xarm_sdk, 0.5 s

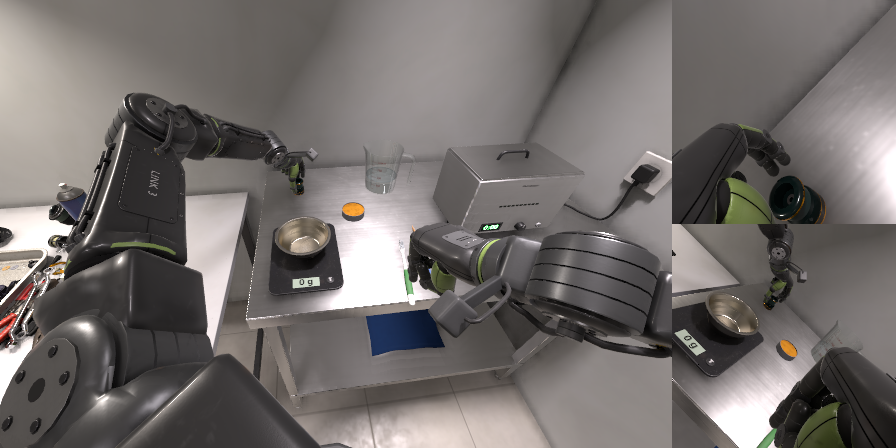R 362 109 1023, 11 19 -98, 49 84 22, 0, tips 21 44 80, 17 48 124, 6 44 74, -10 40 66, -22 38 60. L 584 604 890, 12 5 -99, -86 -49 -13, 62, tips 15 -9 124, 23 -88 125, 6 -85 125, -10 -40 66, -21 -39 60. Camera 89 55 1356, 59 46 -67, 62 -79 0
right.set_servo_cartesian([362.0, 108.9, 1022.6, 167.3, 0.0, 149.7])
right.set_gripper_position(0)
right.move_thumb(20.9, 43.9, 80.3)
right.move_index(17.2, 47.8, 124.5)
right.move_middle(6.0, 43.7, 74.2)
right.move_ring(-9.8, 40.0, 66.0)
right.move_little(-22.3, 38.5, 59.5)
left.set_servo_cartesian([583.9, 603.8, 889.5, -172.5, -0.9, -60.3])
left.set_gripper_position(553)
left.move_thumb(15.2, -9.4, 124.4)
left.move_index(23.4, -88.3, 125.3)
left.move_middle(6.1, -85.3, 125.3)
left.move_ring(-9.5, -39.9, 65.9)
left.move_little(-21.0, -39.1, 59.5)

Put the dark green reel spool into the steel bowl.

right.set_servo_cartesian([362.0, 109.0, 1022.5, 167.3, 0.1, 149.7])
right.move_thumb(20.9, 44.0, 80.0)
right.move_index(17.3, 47.9, 124.9)
right.move_middle(5.9, 43.5, 74.4)
right.move_ring(-9.6, 39.8, 66.1)
right.move_little(-22.3, 38.5, 59.4)
left.set_servo_cartesian([584.1, 603.4, 889.7, -172.5, -0.8, -60.3])
left.set_gripper_position(412)
left.move_thumb(15.3, -16.6, 124.4)
left.move_index(23.4, -79.2, 125.3)
left.move_middle(6.0, -75.6, 125.3)
left.move_little(-20.7, -39.1, 59.7)
